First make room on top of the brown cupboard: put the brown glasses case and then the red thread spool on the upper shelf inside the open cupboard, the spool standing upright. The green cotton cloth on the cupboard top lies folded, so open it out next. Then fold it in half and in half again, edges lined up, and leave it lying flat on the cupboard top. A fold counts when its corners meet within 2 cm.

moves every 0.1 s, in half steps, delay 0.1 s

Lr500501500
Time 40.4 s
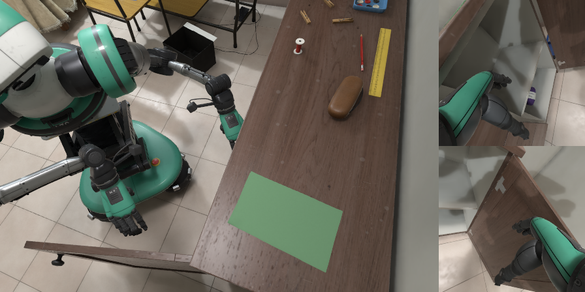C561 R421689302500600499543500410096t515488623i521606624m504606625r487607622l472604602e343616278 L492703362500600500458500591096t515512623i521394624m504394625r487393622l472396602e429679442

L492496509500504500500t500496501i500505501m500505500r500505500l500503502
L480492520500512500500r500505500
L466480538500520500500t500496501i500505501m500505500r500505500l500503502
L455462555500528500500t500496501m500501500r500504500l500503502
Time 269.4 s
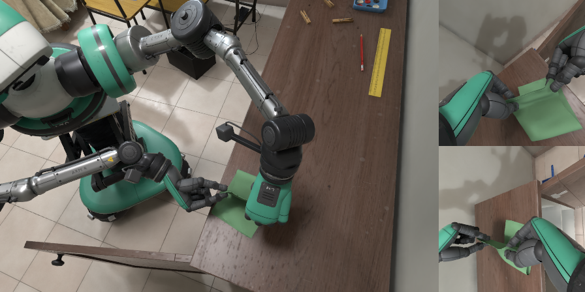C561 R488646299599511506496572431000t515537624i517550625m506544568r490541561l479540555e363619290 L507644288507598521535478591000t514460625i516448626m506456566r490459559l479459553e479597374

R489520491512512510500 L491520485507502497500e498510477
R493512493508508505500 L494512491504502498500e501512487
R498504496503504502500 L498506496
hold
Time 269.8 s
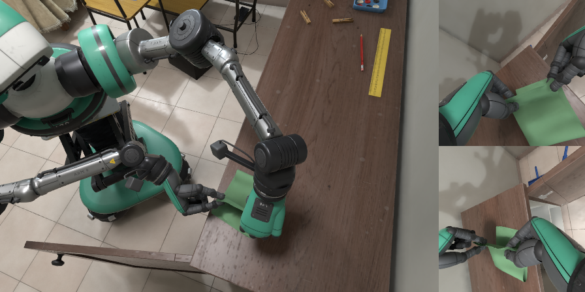C561 R486650297599516501488576436000t515537624i517550625m506544568r490541561l479540555e363620290 L506648286509597524536474590000t514460625i516447626m506456566r490459559l479459553e478598370

hold
hold
R499500502
hold
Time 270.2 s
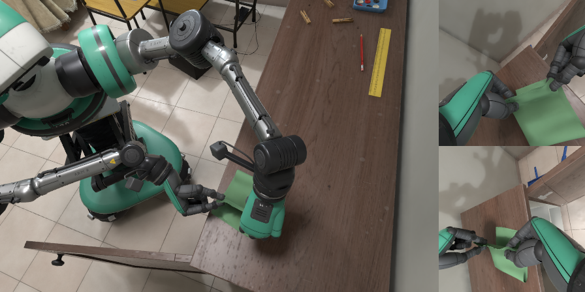C561 R487649297599516501488576436000t515537624i517550625m506544568r490541561l479540555e363619290 L506647286509597524536474590000t514460625i516448626m506456566r490459559l479459553e478598370

hold
hold
hold
hold
R499500502
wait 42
R502488511 L504488512
R508478522 L508478524497500501500
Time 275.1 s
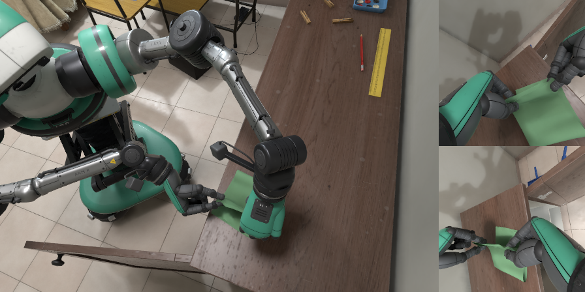C561 R486650297599516501488576436000t515537624i517550625m506544568r490541561l479540555e364619290 L506647286509597524536474590000t514460625i516448626m506456566r490459559l479459553e479598371

R515470536499498502500 L514472537494500501500
R518472542 L520474543
R521486542499498502500 L521488545497500501500
R518504535499498502500 L518506535
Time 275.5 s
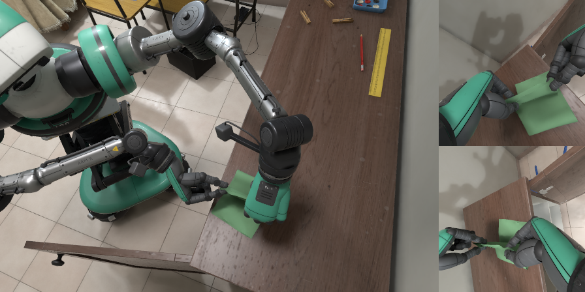C561 R490644305599517502488576435000t515537624i517550625m506544568r490541561l479540555e368617295 L510642294509597521536477590000t514460625i516448626m506456566r490459559l479459553e481598379

R502522508501502503500 L503522507503500499500
R486532481503504502500 L485532479508502498500
R477534469504504500500 L478536467508502498500
R477530469503504502500 L478532467507502497500
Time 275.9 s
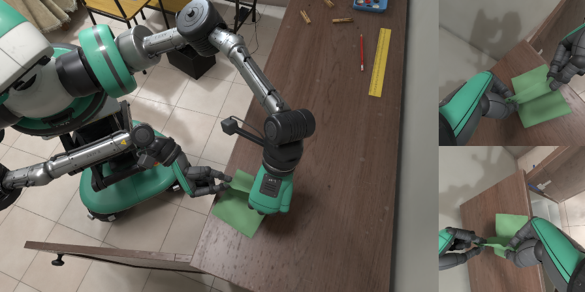C561 R490648306598519501486576436000t515537624i517550625m506544568r490541561l479540555e369619295 L510647295509597523537475590000t514460625i516448626m506456566r490459559l479459553e481599379

R483526475503504502500 L481526474505502496500
R484522480 L484522478504502498500
R484520480502502501500 L485522479504502498500
R486518481502502501500 L485520479504502498500
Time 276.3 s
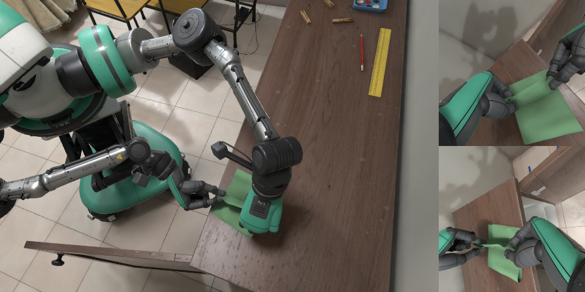C561 R486655300598520499484577439000t515537624i517550625m506544568r490541561l479540555e365622291 L506654288512595528537470588000t514460625i516448626m506456566r490459559l479459553e479599371

R487518482502502501500e489522488 L489518481
R488516485502502501500e490526489 L491514485503500499500
R492508490e494516494 L494508491
L497502498
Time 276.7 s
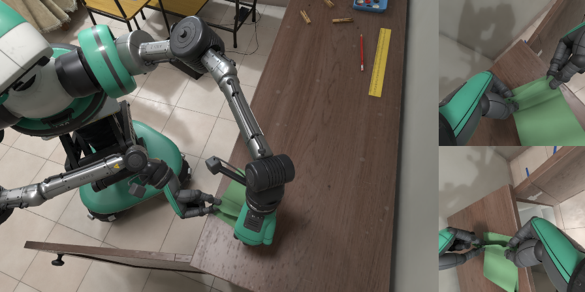C561 R484659296598520498482578440000t515537624i517550625m506544568r490541561l479540555e363625289 L504657285513595530538467587000t514460625i516448626m506456566r490459559l479459553e478600367

hold
hold
hold
hold
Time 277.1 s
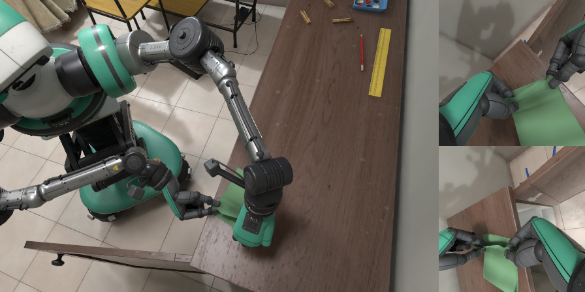C561 R483659296598520498482578440000t515537624i517550625m506544568r490541561l479540555e362626289 L503658284513594530538467587000t514460625i516448626m506456566r490459559l479459553e478600367

hold
R500498500
R500498500
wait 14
Rt501505499i500496499m500500501 L500498500t501493498i501506498m500500501
R499496502t500501500i499502500m500500503r500500502l500500502 L500496500t501499499i500500499m500501504r500500502l500500502
Rt500496500i498510500m500500506r501499503l500499504 L500494500t501506500i499493500m500501507r501502504l501502505
R500494500t500495500i498512500r501498503 L500494500t501508500i499491500m500500506r500501506
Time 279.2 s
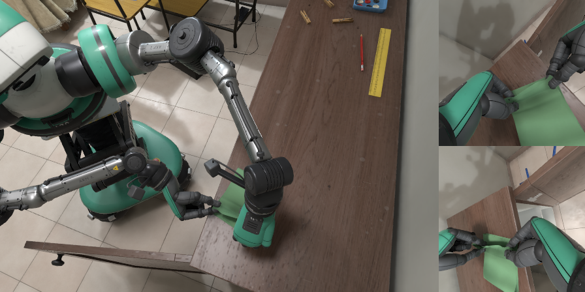C561 R483658296598520498482578440000t515537624i517552625m506543570r490541562l478540556e362625289 L503657284513594530538467587000t514461624i516446626m506456569r490459560l478459555e478600367

R500494500i499510500r500500502 Lt501508500i499491500m500500502l500501503
R497494501i499504500m500500501r500500502l501500501 L498494499t500504500i500495500m500500502r500500502l500500502
R482494498i500501500 L494482494r500500501
R466494494 L490472486r500500501e496502488
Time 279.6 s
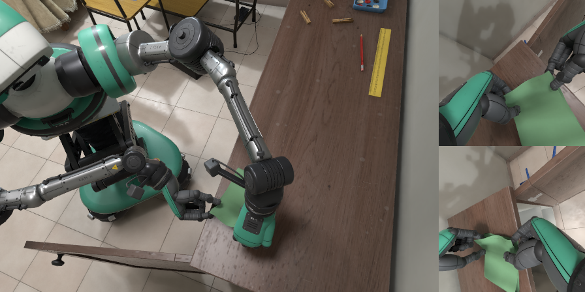C561 R483657296598520498482578440006t515532624i515562625m506544574r490540565l479539559e361625288 L503656284513594530538467587007t515469624i516438626m507456574r490460565l479461559e478599366

R454492494r500501501 L483464482e494500484
R447490497498498499500t500497500i499503500 L484458485497500501500t500502500i499498500
R442480505489490498500t500491500i499508500 L486442503488498504500t500508500i499493500
R438472515481482497500t501487500i500513500 L488434526481494507500t500513500i499488500
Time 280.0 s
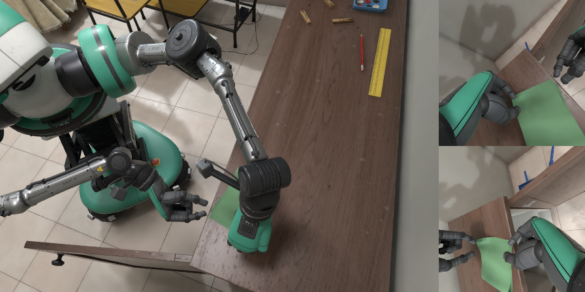C561 R474656295598520498483578439007t515531624i515562625m506544574r490540566l479539559e354624283 L501649281513595529538468587007t515469625i516437626m507456575r490460566l479461560e477599364

R439466525476478497500t500490500 L491430547475492510500t500510500
R441464529474476495500i500506500 L494430561471490512500
R445462526474474495500t500498500 L498434570469488511500
R449464524476476497500e446446491 L499440575472486510500
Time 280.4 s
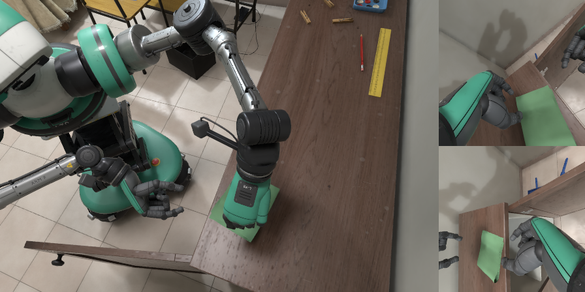C561 R459648301598517512498565424025t515519624i515575625m506544574r490540566l479539559e338617276 L498633291504599509533490594025t515481625i515425626m507456575r490460566l479461560e482598389

R461472520481482497500e457432501 L500448578475486510500
R474480514488488497500e472448506 L502456575477486509500
R488490507494494498500e483470504 L501468558482490505500
R496498502e496494500 L500482538490492505500
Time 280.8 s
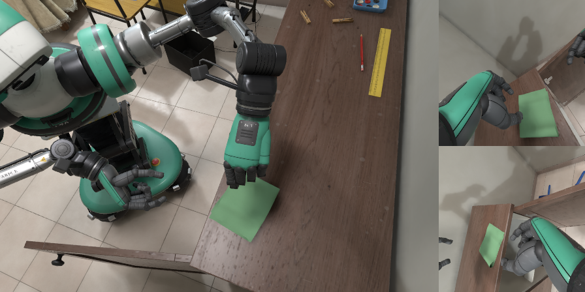C561 R451643305596517521508555417026t515518624i515575625m506544574r490540566l479539559e332606277 L498622306498599490523510597026t515481625i515425626m507456575r490460566l479461560e484609409

Re500498500 L501490517496496502500
L501498506
L499494502500500500500
hold
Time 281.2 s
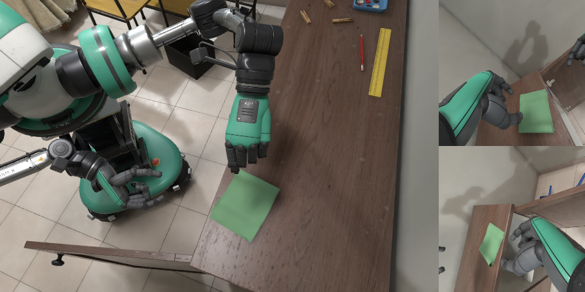C561 R451643304596517521509555417026t515518624i515575625m506544574r490540566l479539559e332606277 L498620309498599486520514597026t515481625i515425626m507456575r490460566l479461560e484612411

R500500500 L500500500
hold
hold
L500500500
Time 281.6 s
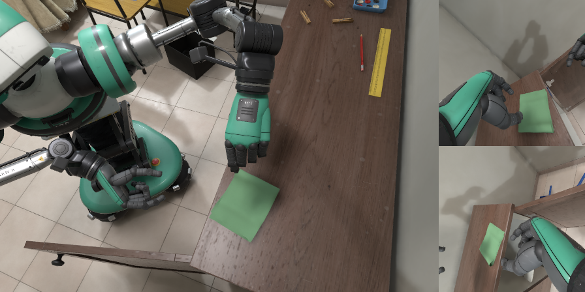C561 R451644305596517521508555417026t515518624i515575625m506544574r490540566l479539559e332606277 L498620309497599486520514597026t515481625i515425626m507456575r490460566l479461560e484612411

R500500500
hold
R500500500 L500500500
hold
L500502500500498500500t500505500i500496500
L502506501500492500500t500507500i500493500
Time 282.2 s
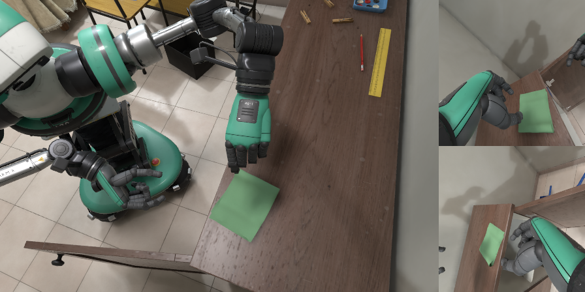C561 R451644305596517521508555417026t515518624i515575625m506544574r490540566l479539559e332606277 L498621309497599486520514597026t515482625i515425626m507456575r490460566l479461560e484612411

L504512500502482501500
L506518502503474502500
L509522501503470502500
L509524501503466502500
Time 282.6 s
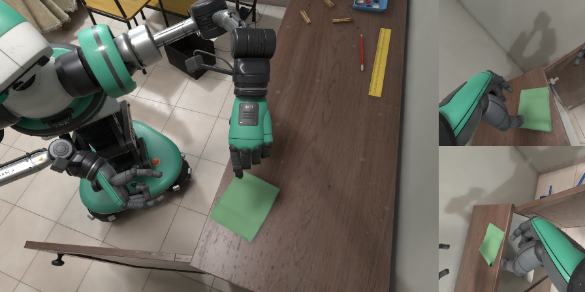C561 R451644305596517521508555417026t515518624i515575625m506544574r490540566l479539559e332606277 L499624309498599488505512599036t515488625i515418626m507456575r490460566l479461560e484614412

L509526501503466502500
L509526501504466500500
L509526501504466500500
L509526501504466500500
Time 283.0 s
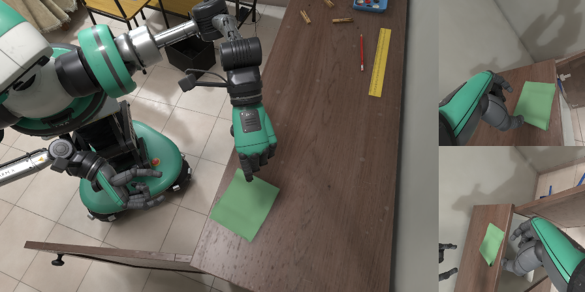C561 R451644305596517521508555417026t515518624i515575625m506544574r490540566l479539559e332606277 L502631309500600491476509597036t515488625i515418626m507456575r490460566l479461560e484618414

L511526502503464502500
L511526502503464502500
L509526501504466500500
L509526501504466500500
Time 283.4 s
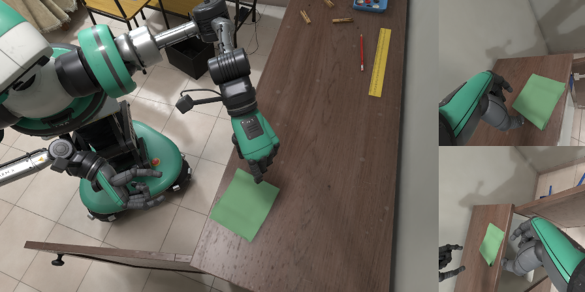C561 R451644305596517521508555417026t515518624i515575625m506544574r490540566l479539559e332606277 L504636310501600493454506588036t515488625i515418626m507456575r490460566l479461560e484619414

L509526501503466502500
L509526501505466503500
L509526501506466502500
L510526499504466500500
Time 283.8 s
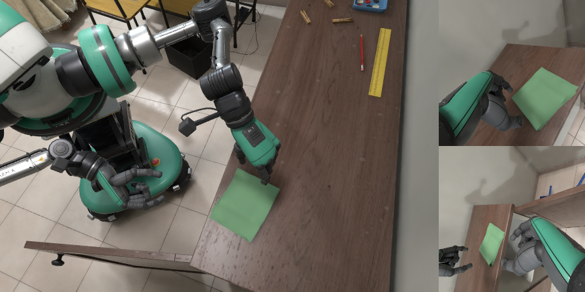C561 R451644305596517521508555417026t515518624i515575625m506544574r490540566l479539559e332606277 L506642310501600497432503574036t515488625i515418626m507456575r490460566l479461560e484617413

L509534501503466502500
L511540502503470502500
L509542504503478499500
L505540503503488499500
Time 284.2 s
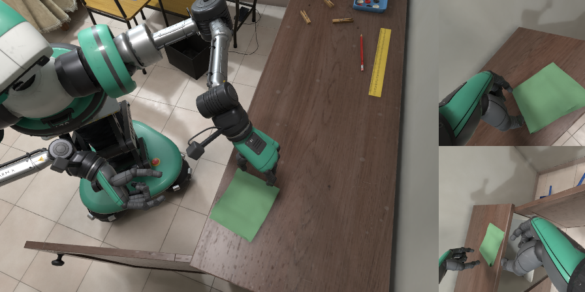C561 R451644305596517521508555417026t515518624i515575625m506544574r490540566l479539559e332606277 L509650310500600500417500556036t515488625i515418626m507456575r490460566l479461560e485613410

L501530503
L499514502500500500500
hold
hold
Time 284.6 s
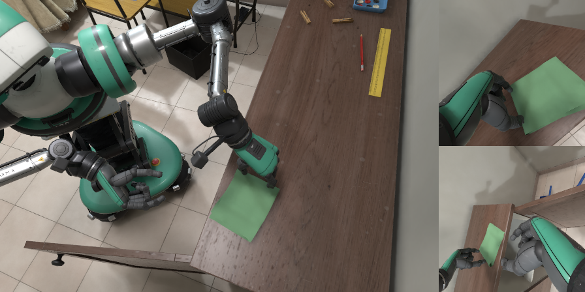C561 R451644305596517521508555417026t515518624i515575625m506544574r490540566l479539559e332606277 L509655311500600500415500553036t515488625i515418626m507456575r490460566l479461560e485614410

hold
hold
L499498502
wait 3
L500504500
L499510497500498500500
L500512500
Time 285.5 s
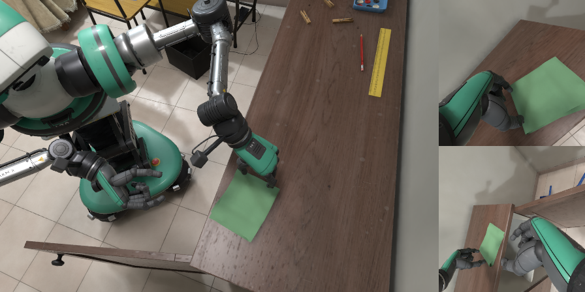C561 R451644305596517521508555417026t515518624i515575625m506544574r490540566l479539559e332606277 L509655311500600500415500553036t515488625i515418626m507456575r490460566l479461560e485614410

L502510504
L503508507
L505506508
L505504508
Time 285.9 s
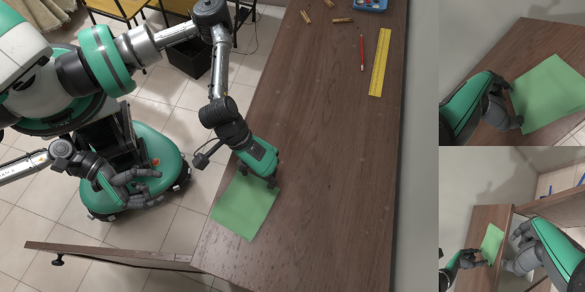C561 R451644305596517521508555417026t515518624i515575625m506544574r490540566l479539559e332606277 L510658312500600500415500552036t515488625i515418626m507456575r490460566l479461560e485616411

L505504508
hold
hold
hold
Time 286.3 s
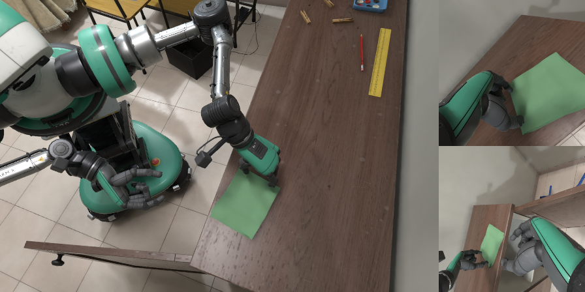C561 R451644305596517521508555417026t515518624i515575625m506544574r490540566l479539559e332606277 L510659313500600500415500552036t515488625i515418626m507456575r490460566l479461560e485617412

hold
L500502500
L501506503
L501508503
L499508502
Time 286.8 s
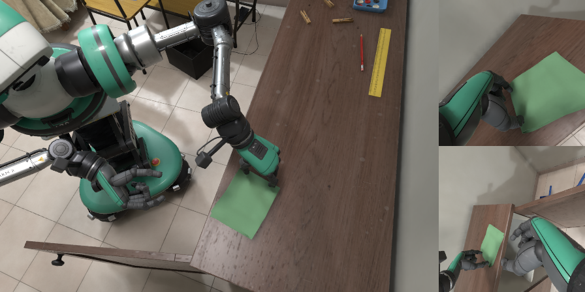C561 R451644304596517521508555417026t515518624i515575625m506544574r490540566l479539559e332606277 L511659313500600500415500552036t515488625i515418626m507456575r490460566l479461560e485618412

hold
L500502500
hold
hold
L500496500
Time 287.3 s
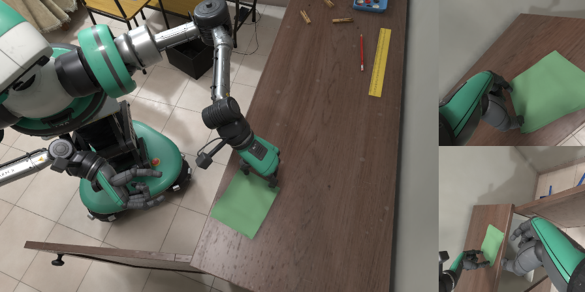C561 R451644305596517521508555417026t515518624i515575625m506544574r490540566l479539559e332606277 L511660313500600500415500552036t515488625i515418626m507456575r490460566l479461560e485618412

L500490500
L500484500
L499480502
L499474502
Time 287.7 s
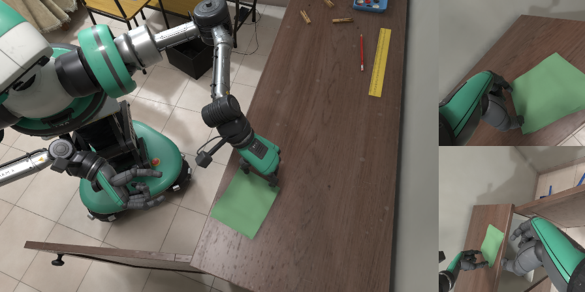C561 R451644305596517521508555417026t515518624i515575625m506544574r490540566l479539559e332606277 L510658313500600500415500552036t515488625i515418626m507456575r490460566l479461560e485618412

L500468500
L500466500
L500470500
L500482500
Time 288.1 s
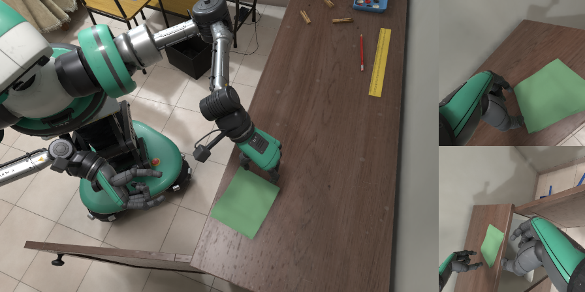C561 R451644305596517521508555417026t515518624i515575625m506544574r490540566l479539559e332606277 L511651313500600500415500552036t515488625i515418626m507456575r490460566l479461560e485615411

hold
hold
hold
L497484505498502499500
L492466509498504496500
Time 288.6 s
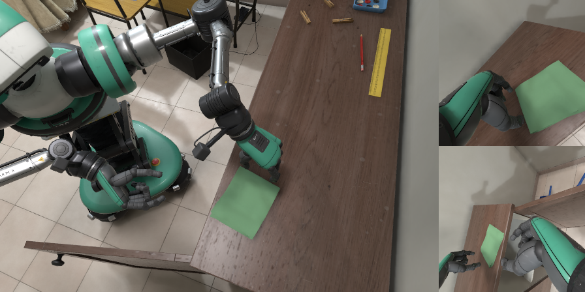C561 R451644305596517521508555417026t515518624i515575625m506544574r490540566l479539559e332606277 L511650313500600500415500552036t515488625i515418626m507456575r490460566l479461560e485615411

L488448516494504494500
L484438525495506492500t500502500i500498500
L477434540494510491500t500508500i500492500
L471438553494512491500t500510500i500491500
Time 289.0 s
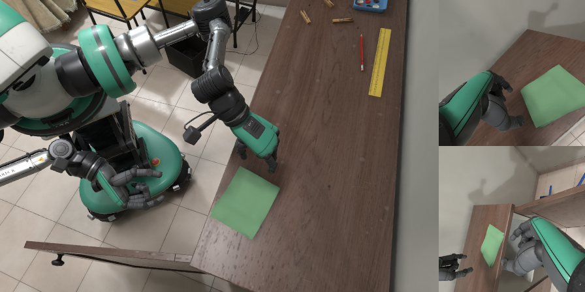C561 R451644305596517521509555417026t515518624i515575625m506544574r490540566l479539559e332606277 L508640316504600497417506555037t515489625i515418626m507456575r490460566l479461560e484618414

L467444562494514491500t500507500
L467450567494514491500
L467454567494514491500e490558515
L469460559495512492500
